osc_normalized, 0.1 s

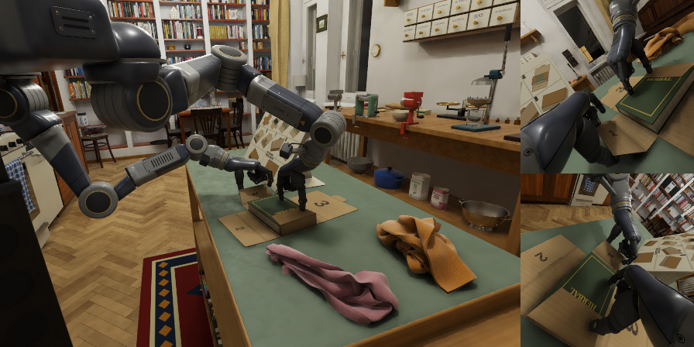R 405 -357 45, -1 -1 -100, 45 89 -1, 52, tips 18 0 125, 15 90 126, 6 44 70, -10 41 62, -21 40 56. L 460 -229 33, 12 -41 -90, -48 77 -42, 37, tips 15 -11 113, 15 -82 115, 7 -44 74, -10 -40 66, -21 -39 59. Base. Camera -268 -640 368, 83 46 -32, 48 -88 -4

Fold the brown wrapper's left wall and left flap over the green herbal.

[0.000, 0.000, 0.000, 0.000, 0.000, 0.000, 1.00, 0.002, 0.048, -0.011, 0.004, -0.048, -0.014, 0.000, 0.000, 0.000, -0.003, -0.001, -0.006, 0.003, 0.004, -0.006, 0.003, 0.006, 0.007, -0.047, -0.002, 0.048, 0.24, 0.000, 0.000, 0.000, 0.000, 0.000, 0.000, 0.000, 0.000, 0.000, 0.000, 0.000, 0.000, 0.000, 0.000, 0.000, 0.000, 0.000, 0.000]
